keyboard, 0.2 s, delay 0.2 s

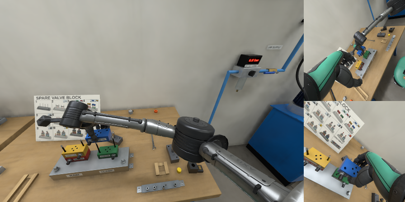R -243 384 337, 1 100 1, -15 0 99, 41, tips 16 19 124, 21 75 125, 4 75 125, -12 75 121, -28 74 109. L -357 153 111, 1 100 0, -41 0 -91, 61, tips 15 -8 124, 21 -85 126, 4 -85 125, -13 -85 122, -27 -87 109. Base. Camera 601, 0 52 85, 100 -1 0

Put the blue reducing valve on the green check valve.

R> d7 f7 w5 k1 x15
